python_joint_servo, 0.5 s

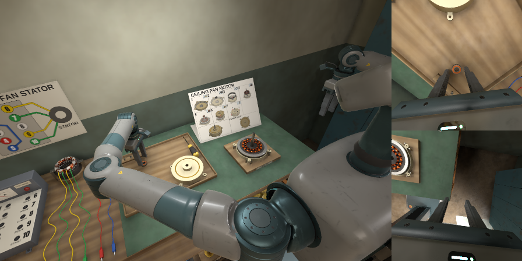R joints 99 85 -79 126 -77 106 -137, 397 -469 223, 0 0 -100, 0 -100 0, 52. L joints 86 44 -93 67 -91 84 -102, 725 410 46, 0 0 -100, -82 58 0, 48. Torso joints 654. Base. Camera -31 391 775, 72 -29 -63, -43 -90 -8
right.servo_j([1.736, 1.488, -1.382, 2.202, -1.347, 1.844, -2.396])
right.gripper.move(0.052)
left.servo_j([1.500, 0.765, -1.616, 1.169, -1.582, 1.459, -1.778])
left.gripper.move(0.048)
torso.move(0.654)
base.move(0.000, 0.000, 0.000)

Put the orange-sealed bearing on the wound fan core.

left.servo_j([1.463, 0.755, -1.620, 1.149, -1.593, 1.423, -1.787])
